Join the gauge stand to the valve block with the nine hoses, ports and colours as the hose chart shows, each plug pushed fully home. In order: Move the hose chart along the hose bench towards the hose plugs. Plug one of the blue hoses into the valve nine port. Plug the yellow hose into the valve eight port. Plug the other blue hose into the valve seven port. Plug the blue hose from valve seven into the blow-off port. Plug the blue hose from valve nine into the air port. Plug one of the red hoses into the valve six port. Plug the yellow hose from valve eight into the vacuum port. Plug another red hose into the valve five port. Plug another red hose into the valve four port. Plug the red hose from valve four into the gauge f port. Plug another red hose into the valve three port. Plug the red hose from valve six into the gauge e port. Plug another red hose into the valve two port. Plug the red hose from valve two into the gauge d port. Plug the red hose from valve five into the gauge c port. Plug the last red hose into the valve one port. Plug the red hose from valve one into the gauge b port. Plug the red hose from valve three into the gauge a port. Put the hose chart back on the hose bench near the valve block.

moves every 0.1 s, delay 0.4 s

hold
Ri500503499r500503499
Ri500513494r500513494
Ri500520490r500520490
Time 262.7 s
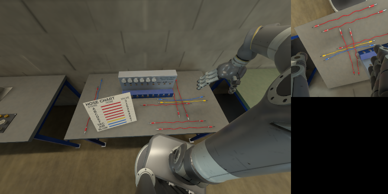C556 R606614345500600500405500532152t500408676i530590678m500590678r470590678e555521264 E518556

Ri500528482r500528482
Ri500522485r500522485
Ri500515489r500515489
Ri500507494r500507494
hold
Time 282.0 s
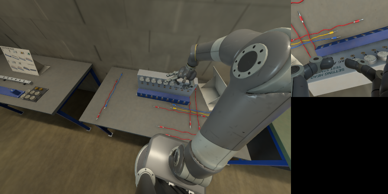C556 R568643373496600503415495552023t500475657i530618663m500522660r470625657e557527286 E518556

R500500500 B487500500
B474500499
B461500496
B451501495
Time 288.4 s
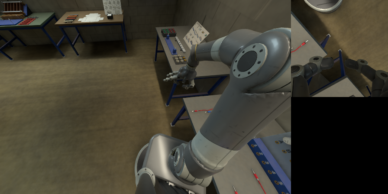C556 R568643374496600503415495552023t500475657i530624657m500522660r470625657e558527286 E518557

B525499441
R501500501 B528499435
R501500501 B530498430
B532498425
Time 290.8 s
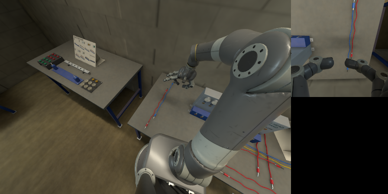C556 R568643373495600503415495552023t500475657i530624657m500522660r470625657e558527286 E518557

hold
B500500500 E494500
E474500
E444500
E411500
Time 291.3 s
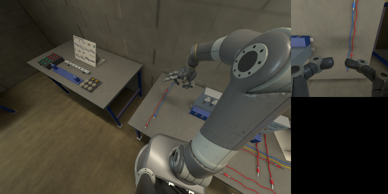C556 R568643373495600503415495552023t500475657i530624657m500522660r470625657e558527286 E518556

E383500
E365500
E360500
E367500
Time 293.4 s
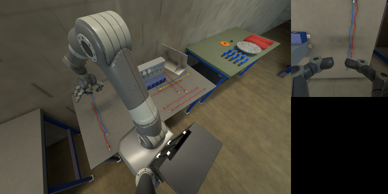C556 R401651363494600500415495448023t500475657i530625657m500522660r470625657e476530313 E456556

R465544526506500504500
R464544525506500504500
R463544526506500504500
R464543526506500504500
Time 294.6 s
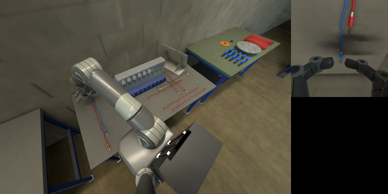C556 R359703393483597519415495448023t500475657i530625657m500522660r470625657e437576336 E456556

hold
hold
hold
hold
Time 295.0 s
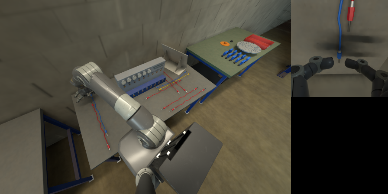C556 R355706396482596520415495448023t500475657i530625657m500522660r470625657e435582337 E456556

R501499500
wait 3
R498505502498500498500t500501500m500498500
R496510504495499497500t500507497i500496504m500490495r500496504
R495516506494499496500t500502500i500500501m500497499r500500501
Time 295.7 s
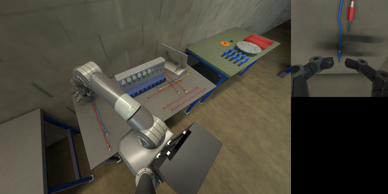C556 R356706396481596521415495448023t500475657i530625657m500522660r470625657e435582337 E456556

R495520507494499496500t500508497i500495504m500489495r500495504
R495522504495499497500t500500502i500502498m500503503r500501499
R496522503496499498500t500502500i500501499m500496500r500501499
R497519503t500498502i500503497m500505504r500503497
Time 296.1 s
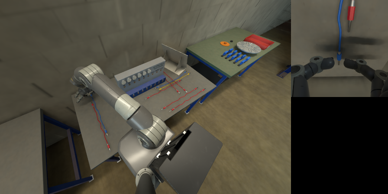C556 R355709397484597516415495447015t500478656i530624658m500517658r470624658e434586339 E456556

R498516502i500505496r500505496
R498512501m500504502
R499508501i500505496r500503497
Ri500504496r500504496
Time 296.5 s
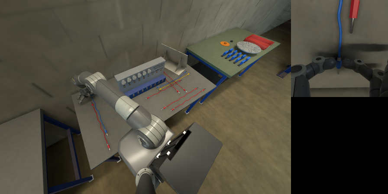C556 R353719399489599509416495447010t500481657i530621661m500514658r470620661e432602343 E456556

R499503500t500505501m500495500r500503497
Rt500504501
Rt500504501m500495500
Rt500503501m500495500
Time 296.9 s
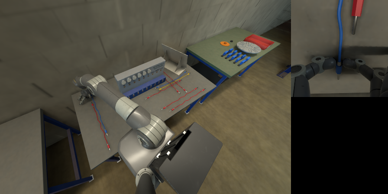C556 R352723400489599509416495447014t500480657i530623659m500518660r470621661e431609343 E456556

Rt500503501m500495500
Rt500498501m500499500
Rt500507496i500496504m500487492r500502498
Rt500515491i500493506m500475483r500499501
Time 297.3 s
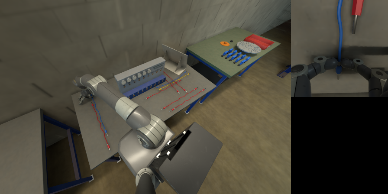C556 R352723400489599509416495446005t500484657i530625657m500513660r470621661e431609343 E456556

Rt500521487i500493506m500468475r500495504
Ri500492506r500493505
R500501499t500519488i500492506m500471479r500492506
R501498500t500516490m500474482r500492505
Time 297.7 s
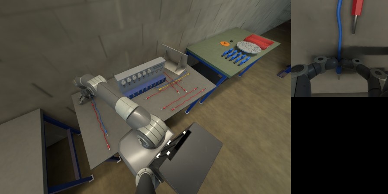C556 R352723400489599509416495446002t500485657i530624658m500510659r470620661e431609343 E456556

R501493500t500514491i500492506m500476484r500493505
R500489500t500513493i500492505m500479487r500496502
R500486500t500511494i500492505m500482489r500497502
R500486500t500509496i500492505m500485492
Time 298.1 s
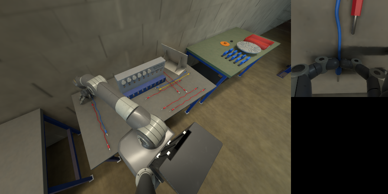C556 R352723399488599509416495447000t500487656i530617663m500509659r470612667e432609343 E456556

R500487501t500507497i500492505m500488494r500496502
R500491500t500505498i500496502m500492496r500499500
R500495500t500503498i500502499m500494497r500502498
R500497500t500503498i500508495r500506496
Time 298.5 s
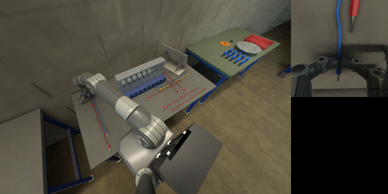C556 R352718399488599509416495446000t500487657i530607670m500509660r470606671e432605343 E456556

Ri500509494r500507496
Ri500508495r500506496
hold
R502496500i500504498r500503498
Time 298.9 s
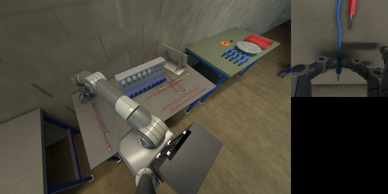C556 R352715399488599509416495446000t500486658i530604672m500510660r470605671e432602343 E456556

R506487500
R511476501500499500500
R516467501i500503498r500501499
R521459500
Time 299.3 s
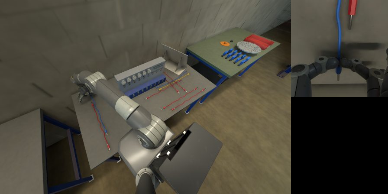C556 R352714399488599509416495446001t500486658i530613666m500510660r470612667e432602343 E456556

R527451498i500504497
R532447498500501499500r500501499
R534447497r500502499
R537450497500501499500i500502498
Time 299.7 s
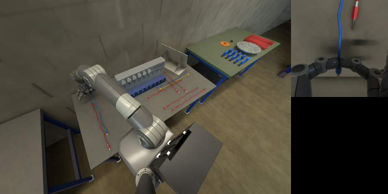C556 R358703400488599509416495446001t500486658i530616664m500510660r470614665e436590343 E456556

R539452496r500502499
R542453496499501499500
R545456496i500499501
R548460496499501499500i500498502
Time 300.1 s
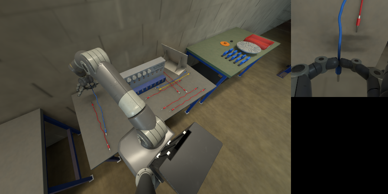C556 R371680399488599510416495446001t500486658i530619662m500510660r470616664e447566340 E456556

R551464496
R553468497i500501499r500500499
R555472498498500498500
R557476500498499498500
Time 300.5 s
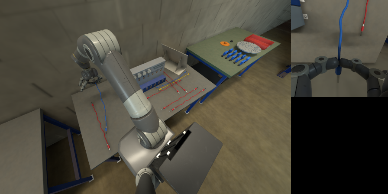C556 R391660397488599511415495447000t500486658i530620661m500510660r470617663e463547333 E456556

R559480501
R561485502498500498500
R561489504
R561494507498499498500
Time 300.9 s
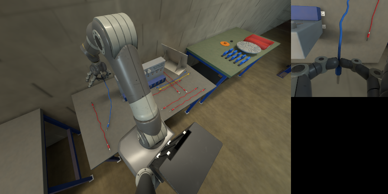C556 R414647396488599510415495447000t500486658i530618663m500510660r470617663e479534324 E456556

R562499508498499498500
R562503510498500498500
R561506512
R560510513498500499500
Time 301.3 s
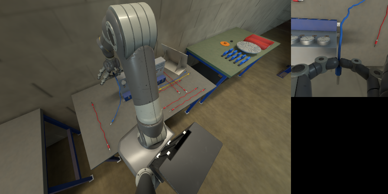C556 R441641397489599509416496447000t500486658i530617663m500510660r470617662e492527316 E456556

R559514514498500498500
R558517515
R557518515499501498500
R556520515
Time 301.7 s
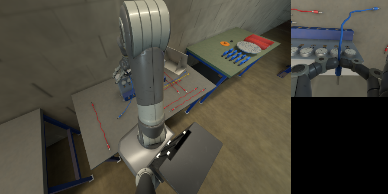C556 R468642401491599507416496446000t500486658i530617663m500509660r470617662e499525314 E456556

R555523516499500499500t500505498m500493496r500499501
R554525516498500499500t500505497i500502498m500492495r500499502e512514527
R554526516
R552528515500501498500t500506497i500502498m500490495r500497502
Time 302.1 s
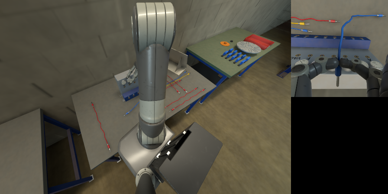C556 R494650408493600504416496446000t500486658i530617663m500509660r470617662e505527321 E456556

R552530515500501498500t500507496i500503498m500489494r500500499
R550533514
R549535513500500499500t500508496m500488493r500498501
R547538512
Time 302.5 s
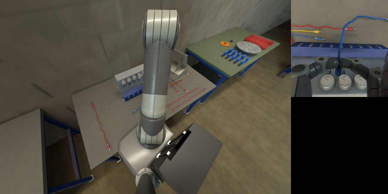C556 R518661414493600502416495447000t500486658i530615665m500509660r470617663e511533332 E456556

R544541511t500509495i500499500m500486492
R541544511m500485491r500497502
R537547511501500499500t500510494i500497502r500497502e529536522
R529548512i500494504m500484490e528538520
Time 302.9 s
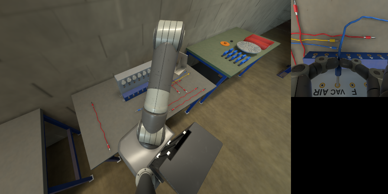C556 R540676421495600500415496447000t500486658i530618663m500509661r470615664e521544345 E456556

R519545514
R510538515t500511493i500495504m500482489r500498502
R503529515502501499500
R499520513t500512493i500497502m500481488r500498502
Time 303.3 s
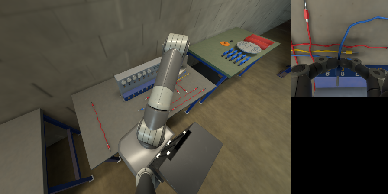C556 R558697425495600500415496447000t500486658i530616664m500509661r470612667e533559356 E456556

R498513510501501500500
R498507506t500513492i500499500m500480486r500497501
Ri500496502m500479486r500497502
Rt500511493i500493504m500482488r500494503
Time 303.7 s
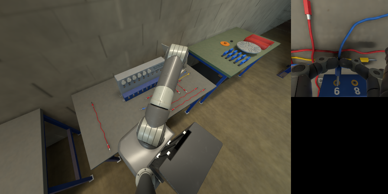C556 R562713432496600501415497448000t500486658i530611668m500509661r470610668e539574364 E456556

Ri500492505r500492505
Ri500492504
R499501501497499499500t500510494i500493503m500484490r500493503
R498504501490498497500t500509495m500486492r500496502
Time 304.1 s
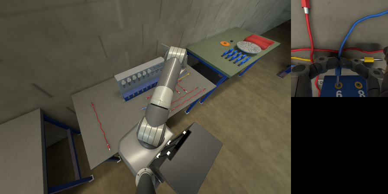C556 R562715434495600501415497448000t500487659i530607670m500509661r470607670e540579366 E456556

R496505503488498496500t500508496i500497501m500488493r500497501
R495503506t500508495i500498501m500487492r500498501
R496501506t500507496i500498501m500488493r500497501
R496500506t500506496m500490494
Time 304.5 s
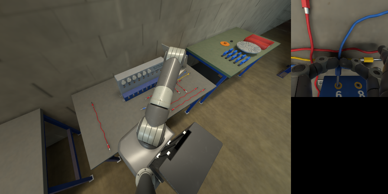C556 R561715434496600497415496447000t500487659i530597675m500509661r470598675e539579367 E456556

R496500506
R497498505501499501500
R499496502505496503500
R500493500509494506500m500491495
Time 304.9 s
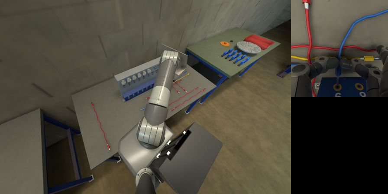C556 R560717436499599489415494447000t500487659i530594676m500509661r470595676e534586371 E456556

R499492501511492508500m500490494e530482482
R499493501512491509500t500507495i500501500m500489493r500501500e540486477
R498496502511492509500t500509495m500487493e538493479
R497497504508494507500t500510494m500486492e528500485
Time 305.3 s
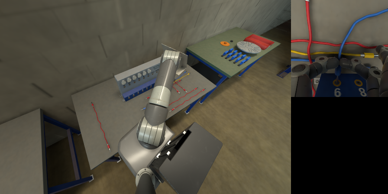C556 R559716438497600494418494443000t500486659i530594676m500509661r470594676e535586370 E456556

R495499507505497504500t500511493m500485491e516504493
R493500510t500512492m500483490e507506499
R490500513501499501500i500499500e502507502
R490499513e499508504
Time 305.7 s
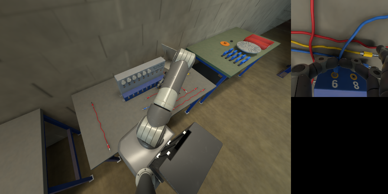C556 R558714439485598508426494433001t500485660i530595676m500509661r470595676e549580362 E456556

R488498515e498507504
R486498517e497507505
R485497518e497506504
R489498513e499505503
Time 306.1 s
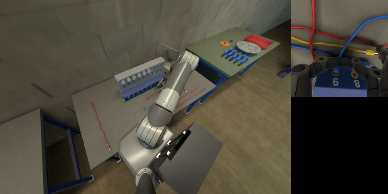C556 R557714441482598510427494432000t500485660i530594676m500509661r470595676e554582361 E456556

R492497508e501503501
R495498505
R496499503
R496499503
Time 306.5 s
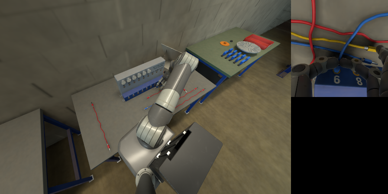C556 R555714444482598510427494432000t500486660i530594676m500510661r470595676e554584361 E456556

hold
R495499503
hold
Rt500510493i500503499m500485491r500502499
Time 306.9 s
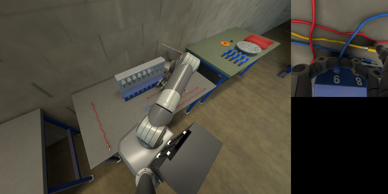C556 R556714443482598511427494432000t500486660i530594676m500509661r470595676e556584360 E456556

Rt500504495i500514493m500494494r500514492
Rt500498498i500520489m500504498r500522487
Rt500495498i500521487m500508499
Rt500495499i500517488m500509501r500516489
Rt500495499i500513490m500506501r500511491
Rt500496500
Rt500496500m500499500
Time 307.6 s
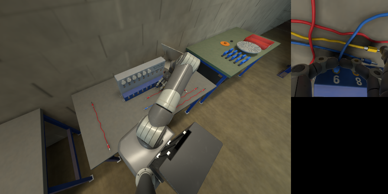C556 R556714443482598511427494432001t500485659i530605671m500510659r470606670e556584360 E456556

R498497504i500501499m500499500r500503497
R498494503t500497501
R499491502
R502490498t500501501
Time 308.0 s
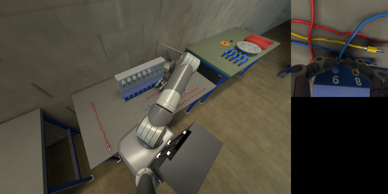C556 R555714443482598511427494432013t500482657i530624658m500518660r470622659e556584360 E456556

R502485495499501500500
R497482490499502499500
R490476486499504498500t500496500m500505500
R483469482498505499500
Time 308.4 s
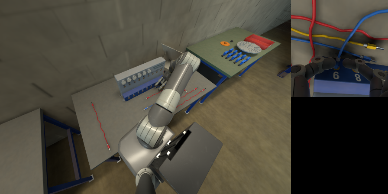C556 R555712444482598511428494431014t500479657i530625657m500517660r470622659e556583359 E456556

R476463479498506499500
R470460476498507499500
R465459475497509499500
R462461475497509499500
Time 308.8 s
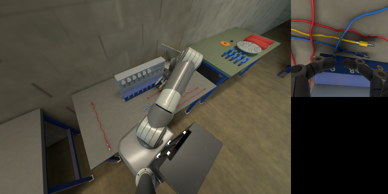C556 R554704440484598511425495434014t500480658i530625657m500517660r470622659e554574356 E456556

R461463476498509499500
R460464475498509499500
R459464475497509500500
R458465475497509500500
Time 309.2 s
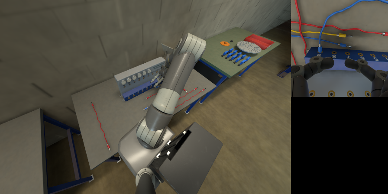C556 R541687430487599510418495443022t500476658i530625657m500522660r470622659e544555348 E456556

R457467477497510499500
R456469478496512499500
R453472480496513500500
R450475483496514500500
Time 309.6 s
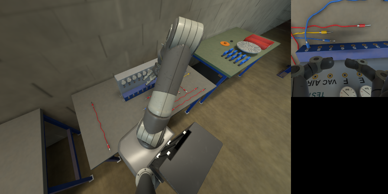C556 R524671419490599510411495456022t500476658i530625657m500522660r470622659e530539336 E456556

R448479487496516500500
R446483490495518500500
R449486492495517500500
R455487493496514500500
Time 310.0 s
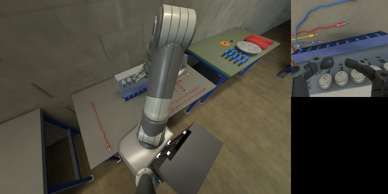C556 R505657409493599508404495473022t500476658i530625657m500522660r470622659e517529324 E456556

R463488493497511500500
R471489494498509501500
R479492496498506501500
R485494498499504501500
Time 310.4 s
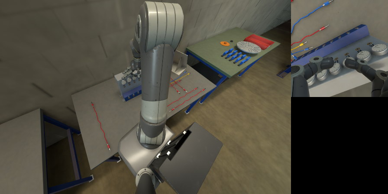C556 R482649404495600504400495499022t500476658i530625657m500522660r470622659e507527320 E456556

R491497498
R497498499500501500500
hold
R500500500
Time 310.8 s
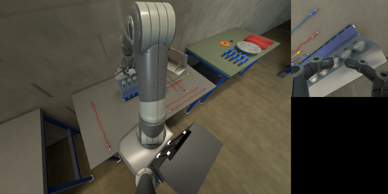C556 R468644401495600501401495513022t500476658i530625657m500522660r470622659e503527320 E456556

hold
hold
B499500500
B493500500
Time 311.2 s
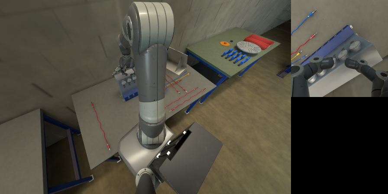C556 R466643401495600501401495516022t500476658i530625657m500522660r470622659e502527320 E456556

B481500500
B467500500
B455500499
B447500499
B442500499
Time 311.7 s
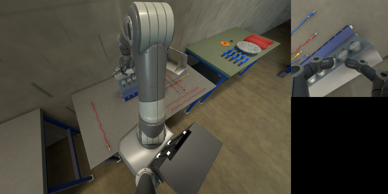C557 R466643400495600501401495516022t500476658i530625657m500522660r470622659e503527319 E456556

B440500499
B441500500
B446500500
B454500500
